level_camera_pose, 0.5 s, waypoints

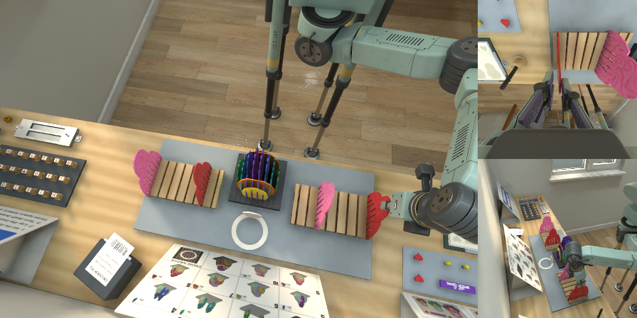R 317 660 142, 5 97 25, -98 0 21, 14. Camera 1650, -5 92 38, 100 6 0
R579665286505597525402500521014

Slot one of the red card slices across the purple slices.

R579665286505597525402500521000
